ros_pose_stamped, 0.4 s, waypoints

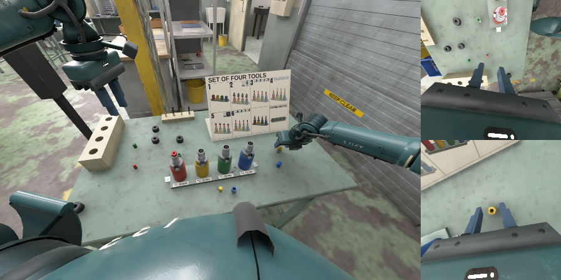R 606 -203 832, 42 9 -90, 23 -97 0, 38. L 387 328 1099, 0 0 -100, -100 -5 0, 31. Base. Head 12 46. Camera 108 17 1319, 68 14 -72, 21 -98 0
right_pose: {position: {x: 0.6055, y: -0.2033, z: 0.8319}, orientation: {x: -0.969, y: -0.112, z: -0.220, w: 0.024}}
right_gripper: {position: 0.0378}
left_pose: {position: {x: 0.3874, y: 0.3276, z: 1.0986}, orientation: {x: 0.726, y: -0.688, z: 0.000, w: 0.002}}
left_gripper: {position: 0.0307}
base: {forward: 0.0000, left: 0.0000, turn_left: 0.000}
head: {pan: 0.208, tilt: 0.801}

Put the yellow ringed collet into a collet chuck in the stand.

right_pose: {position: {x: 0.6048, y: -0.2023, z: 0.8207}, orientation: {x: -0.969, y: -0.111, z: -0.221, w: 0.024}}
left_pose: {position: {x: 0.3872, y: 0.3275, z: 1.0987}, orientation: {x: 0.726, y: -0.688, z: 0.000, w: 0.002}}
base: {forward: -0.0002, left: 0.0000, turn_left: 0.000}
head: {pan: 0.206, tilt: 0.800}
